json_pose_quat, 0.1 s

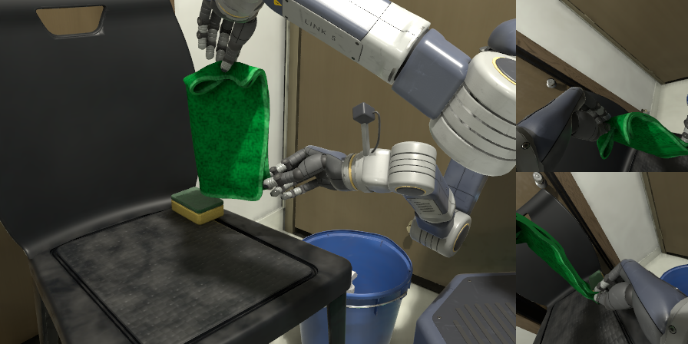R 547 -89 560, 93 0 -37, 1 -100 3, 0, tips 14 38 125, 22 50 126, 4 47 126, -13 47 122, -27 49 109. L 616 -94 764, 25 -41 -88, 8 91 -41, 1, tips 14 -34 125, 24 -51 126, 4 -50 126, -13 -47 122, -27 -49 110. Camera 626 703 904, -7 -92 -38, -100 7 0
{"right": {"position": [0.547, -0.089, 0.560], "rotation": [0.011, 0.828, 0.014, 0.560], "gripper": 0.000, "thumb": [0.014, 0.038, 0.125], "index": [0.022, 0.050, 0.126], "middle": [0.004, 0.047, 0.126], "ring": [-0.013, 0.047, 0.122], "little": [-0.027, 0.049, 0.109]}, "left": {"position": [0.616, -0.094, 0.764], "rotation": [0.132, 0.012, 0.968, -0.212], "gripper": 0.001, "thumb": [0.014, -0.034, 0.125], "index": [0.024, -0.051, 0.126], "middle": [0.004, -0.050, 0.126], "ring": [-0.013, -0.047, 0.122], "little": [-0.027, -0.049, 0.110]}}

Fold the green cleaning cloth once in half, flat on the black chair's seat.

{"right": {"position": [0.551, -0.099, 0.585], "rotation": [0.057, 0.842, 0.067, 0.532], "thumb": [0.017, 0.060, 0.117], "index": [0.020, 0.039, 0.121], "middle": [0.005, 0.042, 0.123]}, "left": {"position": [0.616, -0.074, 0.766], "gripper": 0.000, "thumb": [0.016, -0.054, 0.119], "index": [0.020, -0.039, 0.121], "middle": [0.004, -0.044, 0.123], "little": [-0.027, -0.049, 0.109]}}
